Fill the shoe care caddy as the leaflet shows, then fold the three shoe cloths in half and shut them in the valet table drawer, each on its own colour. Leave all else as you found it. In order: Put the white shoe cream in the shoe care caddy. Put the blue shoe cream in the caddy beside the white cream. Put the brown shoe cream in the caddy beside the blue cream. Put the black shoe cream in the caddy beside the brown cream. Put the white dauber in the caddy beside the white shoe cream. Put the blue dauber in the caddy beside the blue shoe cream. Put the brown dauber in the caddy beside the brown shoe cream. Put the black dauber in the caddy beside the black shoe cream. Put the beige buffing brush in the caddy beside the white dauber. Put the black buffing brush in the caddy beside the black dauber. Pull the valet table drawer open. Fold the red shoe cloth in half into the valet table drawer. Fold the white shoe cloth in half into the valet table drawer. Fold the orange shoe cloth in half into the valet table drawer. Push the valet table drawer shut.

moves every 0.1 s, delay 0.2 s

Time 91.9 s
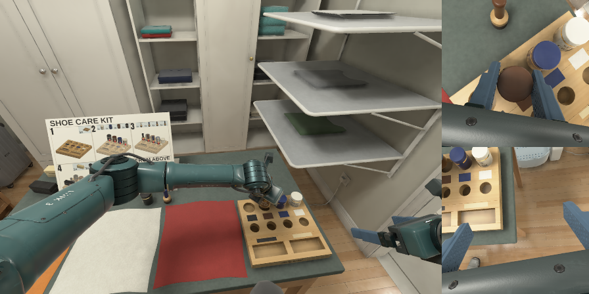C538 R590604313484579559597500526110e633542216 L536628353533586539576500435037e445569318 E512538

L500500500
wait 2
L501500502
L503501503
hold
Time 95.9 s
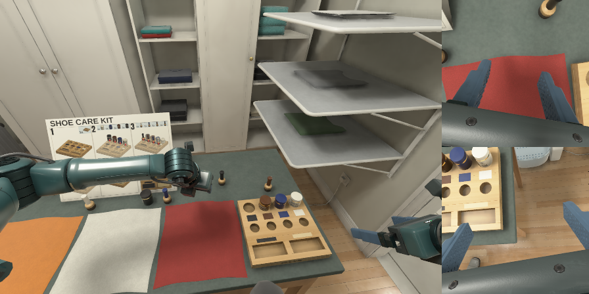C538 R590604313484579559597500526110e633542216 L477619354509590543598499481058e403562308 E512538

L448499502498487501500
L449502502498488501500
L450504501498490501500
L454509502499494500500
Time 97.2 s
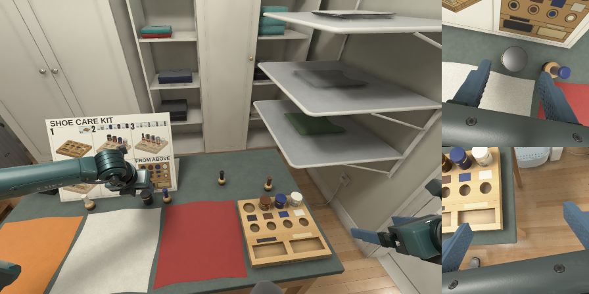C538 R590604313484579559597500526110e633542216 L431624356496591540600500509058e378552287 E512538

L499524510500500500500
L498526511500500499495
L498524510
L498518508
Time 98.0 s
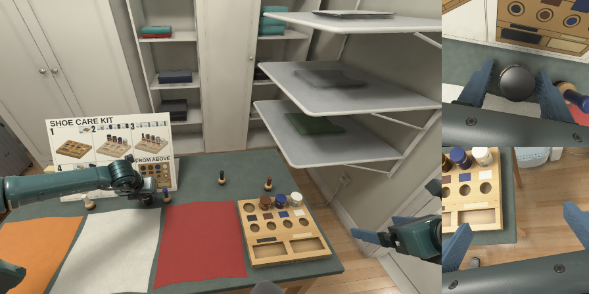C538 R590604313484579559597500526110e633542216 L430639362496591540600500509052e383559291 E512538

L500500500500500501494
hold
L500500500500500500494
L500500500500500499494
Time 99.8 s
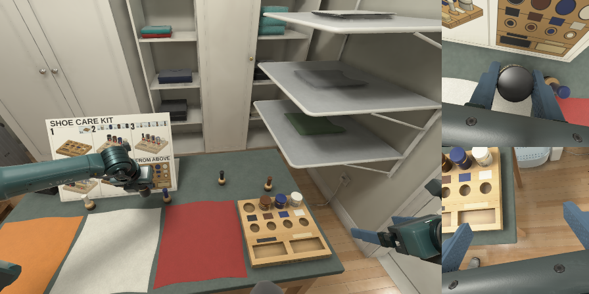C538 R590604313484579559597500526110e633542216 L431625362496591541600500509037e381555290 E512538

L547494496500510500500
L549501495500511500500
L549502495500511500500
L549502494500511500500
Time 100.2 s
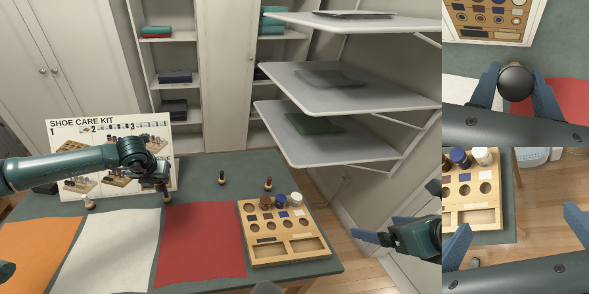C538 R590604313484579559597500526110e633542216 L449618360502591541600500495037e385555295 E512538

L549502494500512500500e527507521
L549502493500512500500e528505520
L549501493500511499500
L548500493500511499500
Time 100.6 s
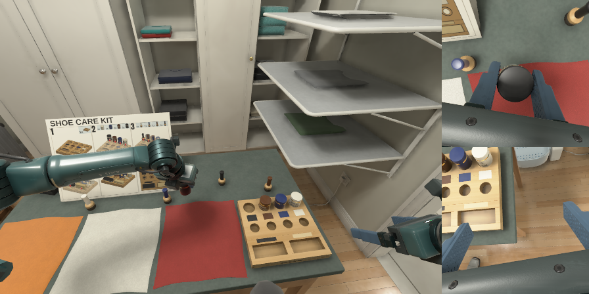C538 R590604313484579559597500526110e633542216 L471619358509591540597501477037e396559304 E512538

L549499494500511500500
L548500495500511500500
L548501494500511500500
L548501493501511500500
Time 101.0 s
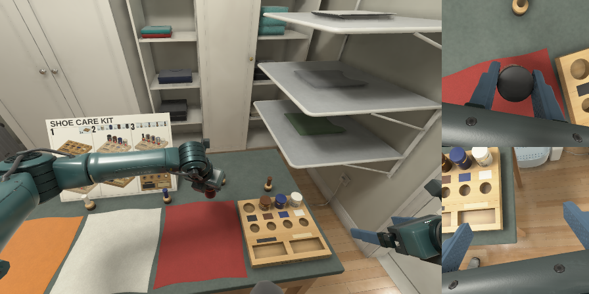C538 R590604313484579559597500526110e633542216 L493619355515591537592500461037e410562312 E512538

L548501493501511499500
L544503494500511499500
L538506495500510500500
L525513496500506500500
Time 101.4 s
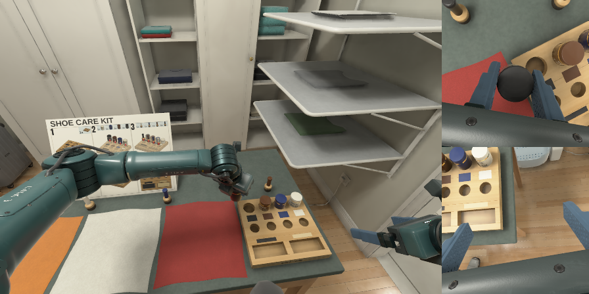C538 R590604313484579559597500526110e633542217 L513620353522591535584500446037e426564318 E512538

L513519498
L504521500
L501518500
L499510500
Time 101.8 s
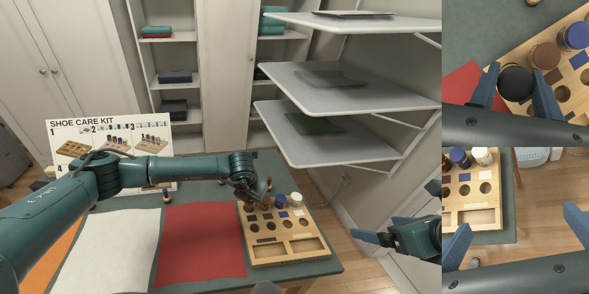C538 R590604313484579559597500526110e633542217 L523627351524591533580500440037e436567318 E512538

hold
hold
L500500500
hold
L500504500
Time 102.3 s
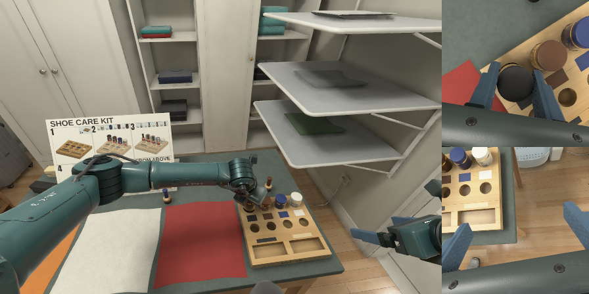C538 R590604313484579559597500526110e633542216 L523630351524591533580500440037e437569317 E512538

L501507500
L501507500
L500506499
L500506499
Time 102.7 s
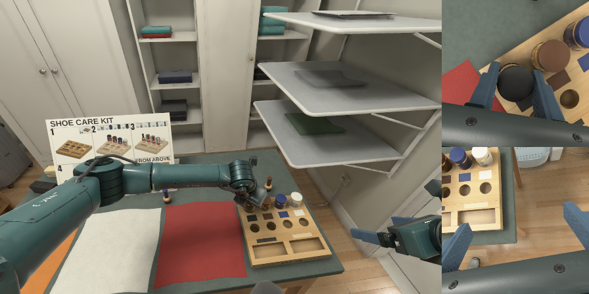C538 R590604313484579559597500526110e633542216 L523633351524591533580500440037e437570317 E512538

L500506500
L500505500
L500505500
hold
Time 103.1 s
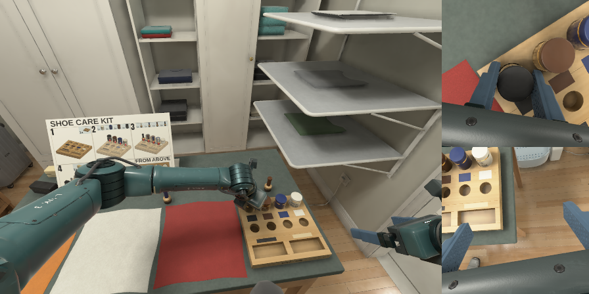C538 R590604313484579559597500526110e633542216 L523635351524591533580500440037e438571317 E512538

hold
L500501500
hold
L500501500500500500514
L500501500500500500512
hold
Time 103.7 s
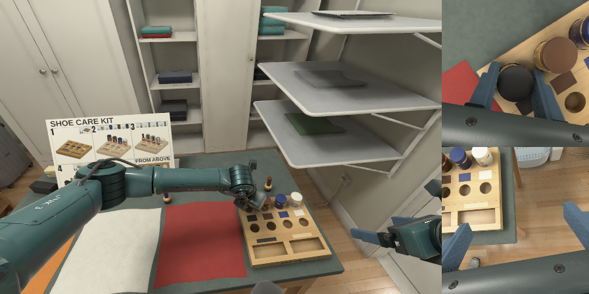C538 R590604313484579559597500526110e633542217 L523636351524591533580501440037e438571316 E512538

hold
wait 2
L499492499
L497482497
L495475496
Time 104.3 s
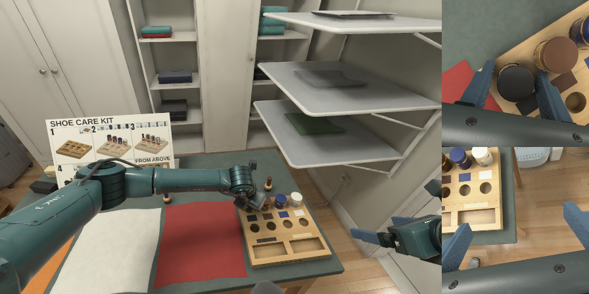C538 R590604313484579559597500526110e633542216 L523636351524591533580501440049e438571316 E512538

L491473496
L481477497500497500500
L469484498500493500500e472496497
L460490499500490500500
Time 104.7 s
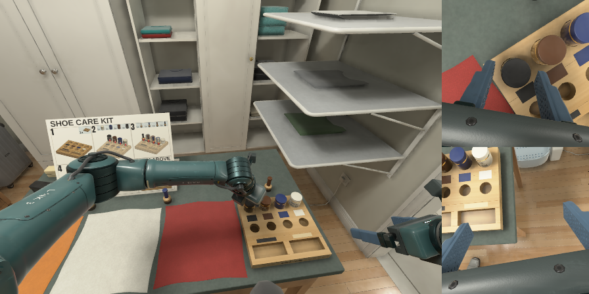C538 R590604313484579559597500526110e633542216 L521627350524591533580501440049e434567318 E512538

L454495499500489500500
L452496500501489500500
L452495500501489500503
L452496500500490500500
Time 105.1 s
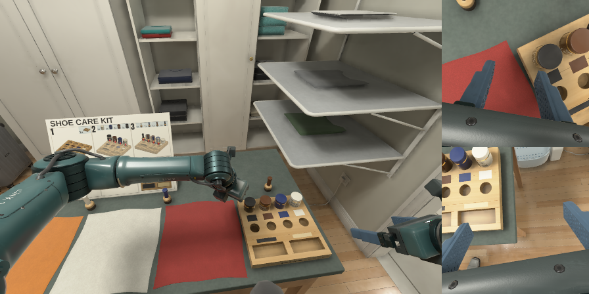C538 R590604313484579559597500526110e633542216 L504621349520591536587500451049e420565315 E512538

L450497501500489500497
L449498501500489500500
L450499500500489500495
L452499500500489500500
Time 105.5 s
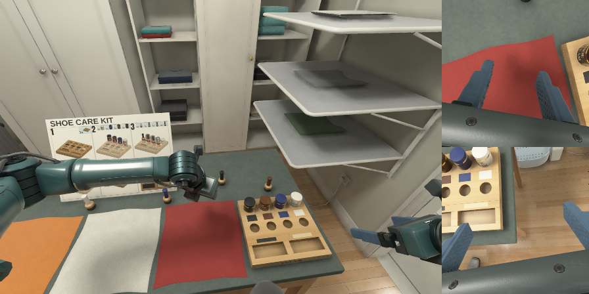C538 R590604313484579559597500526110e633542216 L483619349514591540594500466052e403562308 E512538

L452498501501489500500
L451498501501489500500
L451498501500488500500
L451498500500487500500
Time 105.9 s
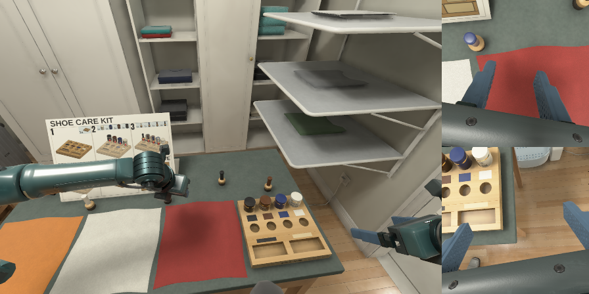C538 R590604313484579559597500526110e633542216 L461619349507590543599500483047e388557298 E512538

L450498500501487500500
L450498499501486501500
L451499499501486501500
L451500500501485501500
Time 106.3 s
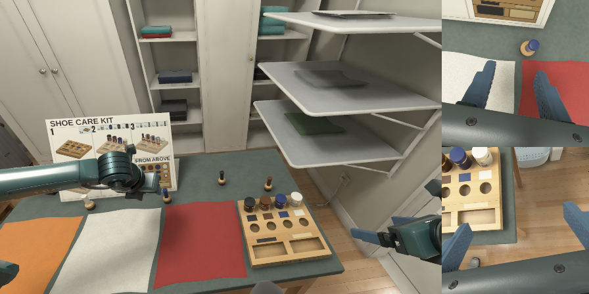C538 R590604313484579559597500526110e633542216 L439618349499590544600500502047e377551286 E512538

L450501500501484500500
L449502500501484500500
L448502500501483500500
L451503501501484501500
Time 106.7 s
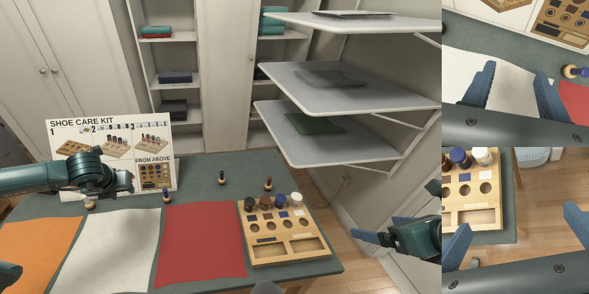C538 R590604313484579559597500526110e633542216 L418618349489589544597501524047e371545275 E512538

L454505502501485501500
L458507504500491500500
L462509505
L471508504
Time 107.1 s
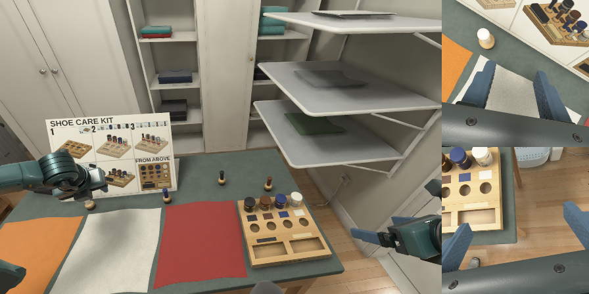C538 R590604313484579559597500526110e633542216 L396619349478588541588500547047e369541269 E512538

L482505503
L492502501
L498501500
hold
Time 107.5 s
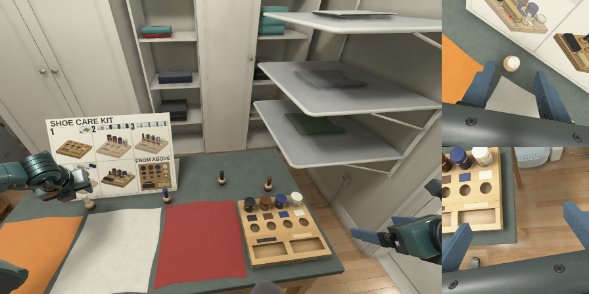C538 R590604313484579559597500526110e633542216 L383622351477589540587500549047e368540267 E512538

hold
L499507503500500500496
L497514506
L496521508500500500494
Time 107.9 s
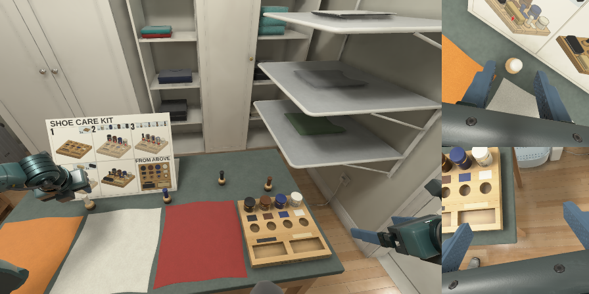C538 R590604313484579559597500526110e633542216 L382623351477589540587500549047e368540267 E512538

L497524509
L497522508500500500496
L498516506
L499508503
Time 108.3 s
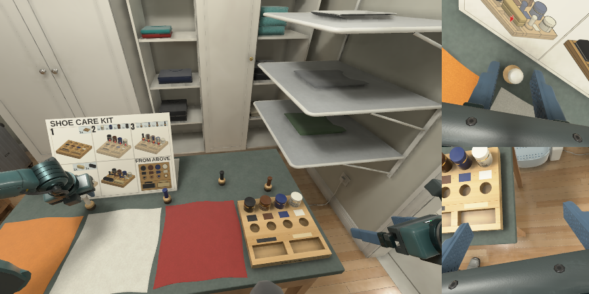C538 R590604313484579559597500526110e633542216 L381632354477589540587500549035e370544271 E512538

hold
hold
L500500499500500500494
hold
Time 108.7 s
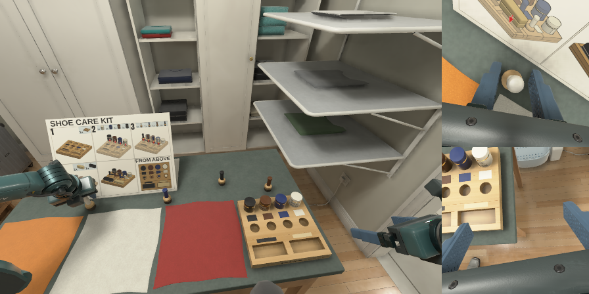C538 R590604313484579559597500526110e633542216 L380635356477589540587501549034e371546273 E512538

L500500500500500500494
hold
L500500500500500500494
hold
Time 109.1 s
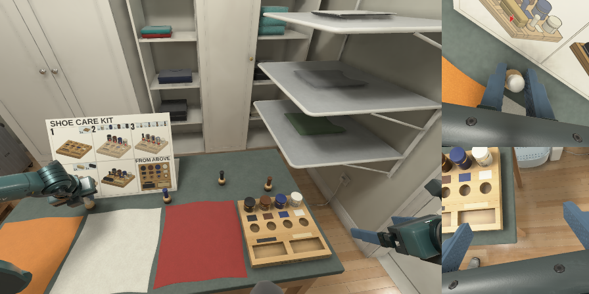C538 R590604313484579559597500526110e633542216 L380635355477589540587501549022e371546273 E512538

L500500500500500500494
hold
hold
hold
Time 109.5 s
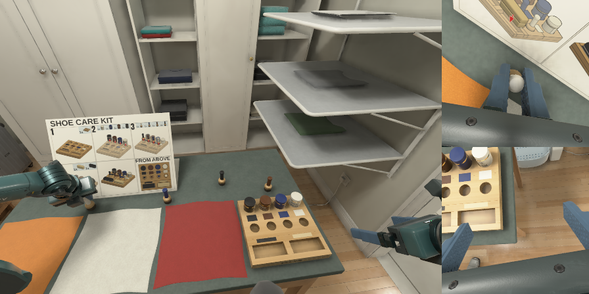C538 R590604313484579559597500526110e633542216 L380635355477589540587501549015e371546273 E512538

L500491500500500500495
L500481500
L500470500
L503462500
L515461498500503500500
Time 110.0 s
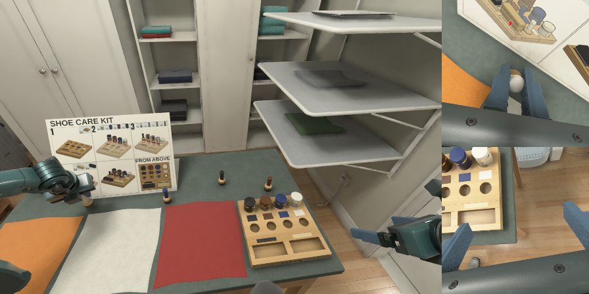C538 R590604313484579559597500526110e633542216 L380630355477589540587501549014e370545272 E512538

L530468496500507500500
L541481495500510500500
L546493495500512500500
L549498495500513500500
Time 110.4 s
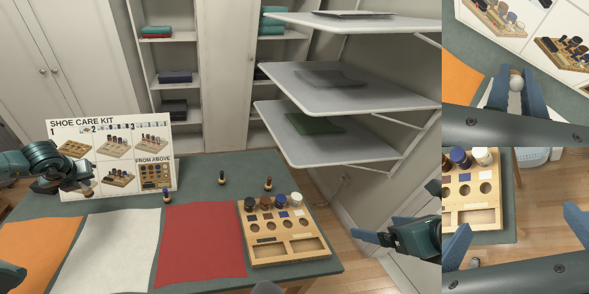C538 R590604313484579559597500526110e633542217 L390614354480588542591501543014e369540268 E512538

L552500495500513500500
L551500495500512500500
L551500495500512500500e508509520
L551500494500512499500
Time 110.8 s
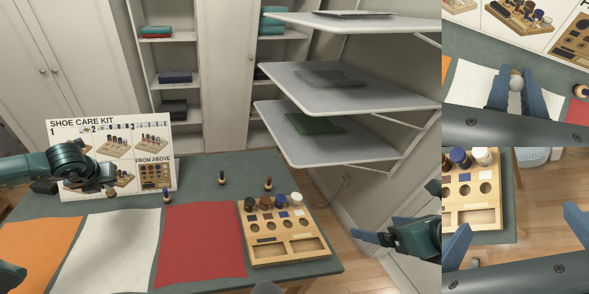C538 R590604313484579559597500526110e633542216 L411614352488588545597501524014e370543272 E512538

L551500494500513499500
L550501493500513500500
L550500493500512500500
L551500493500512500500
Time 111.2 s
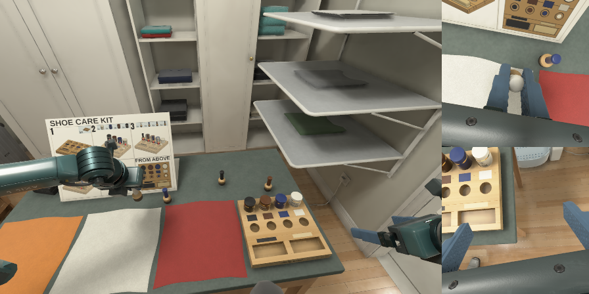C538 R590604313484579559597500526110e633542216 L434613349497588547600500506014e374547281 E512538

L551499493500512500500
L551500493500513500500
L551501493500512500500
L551502494500511499500
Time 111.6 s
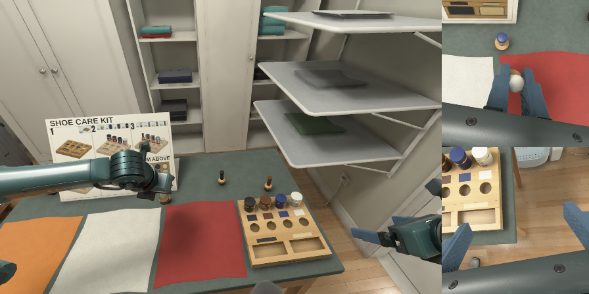C538 R590604313484579559597500526110e633542216 L456613346505588546599501487014e382554292 E512538

L552502495500511499500
L551502495500510500500
L551502496500510500500
L550501496500509500500
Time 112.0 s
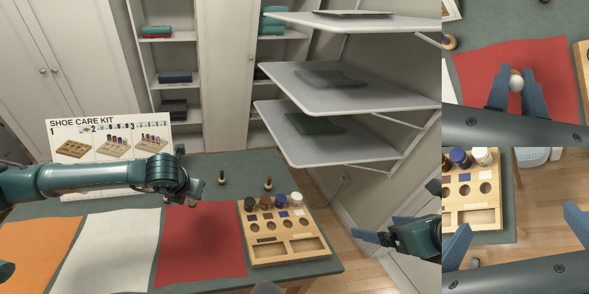C538 R590604313484579559597500526110e633542216 L479614344514588545595500470014e395560303 E512538

L550501496500509500500
L550500497500510500500
L550500497500510499500
L551500496500510499500
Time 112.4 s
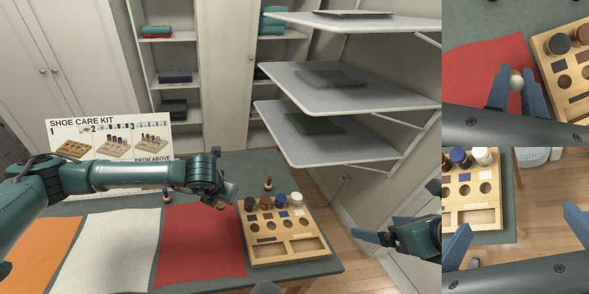C538 R590604313484579559597500526110e633542216 L501615342519589542590501457014e413565313 E512538

L550500496500510500500
L551499497501510500500
L550500497501510499500
L550501496500510499500
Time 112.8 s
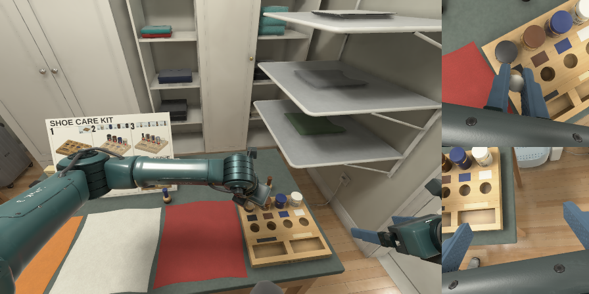C538 R590604313484579559597500526110e633542216 L524615341526589539583501444014e432566318 E512538

L550501495500509500500
L550501495500509500500
L549501495500510499500
L546503496500510499500
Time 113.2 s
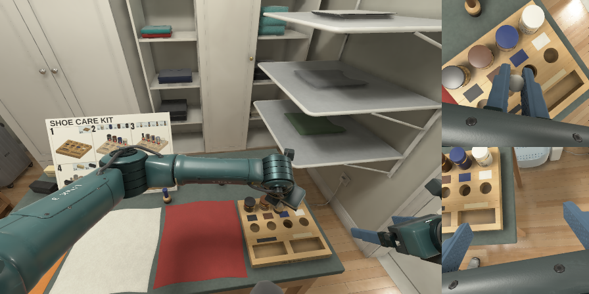C538 R590604313484579559597500526110e633542216 L546615339531588535574501433014e451565319 E512538

L539506497500508500500
L526514498501505500500
L513521499
L504522500500501499500e504513492
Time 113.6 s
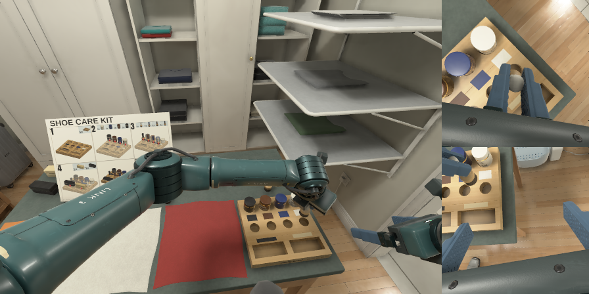C538 R590604313484579559597500526110e633542216 L565617338535588530564500423014e469564315 E512538

L500519500e501512494
L499511500
hold
hold
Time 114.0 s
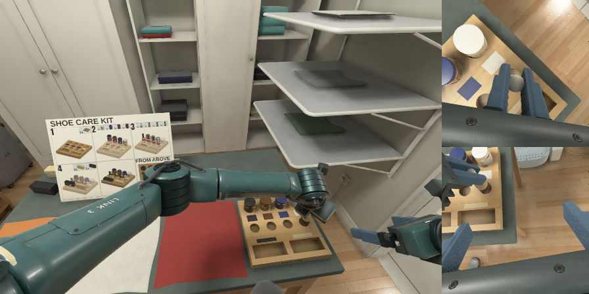C538 R590604313484579559597500526110e633542216 L567626338536588530563500422014e472568312 E512538

hold
L499503501
L499506502
L499507501
L500507500
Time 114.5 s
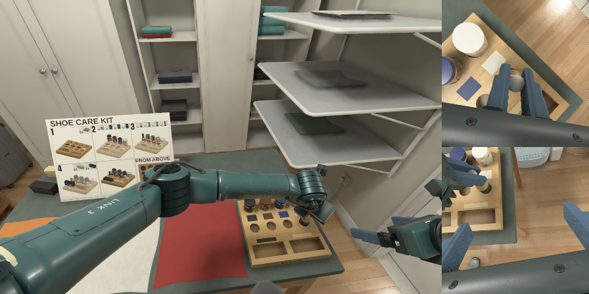C538 R590604313484579559597500526110e633542216 L566627338536588530563500422014e472569312 E512538

L500507500
L500506500
L500506500
L500506500
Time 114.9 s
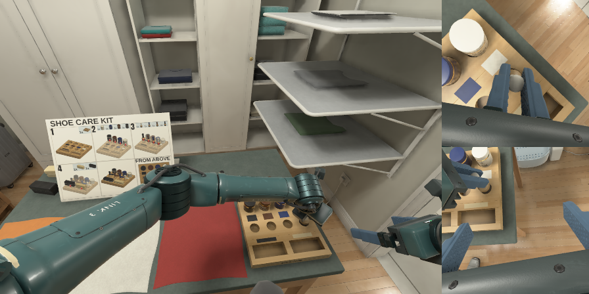C538 R590604313484579559597500526110e633542216 L566631338536588530563500422014e472570311 E512538

hold
hold
L500502500500500500516
hold
